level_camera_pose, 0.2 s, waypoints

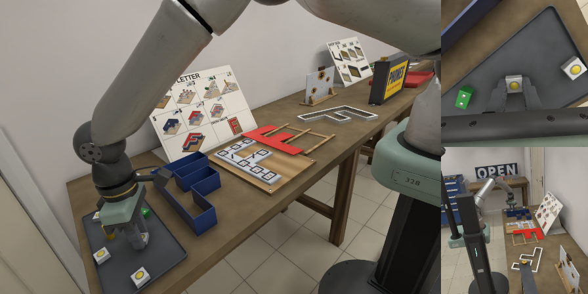R -215 351 323, 0 100 0, 9 0 -100, 23. Camera 1148, -6 44 89, 99 12 0
R446588331500600500509500400023

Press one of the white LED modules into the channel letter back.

R446586331500600500509500400015
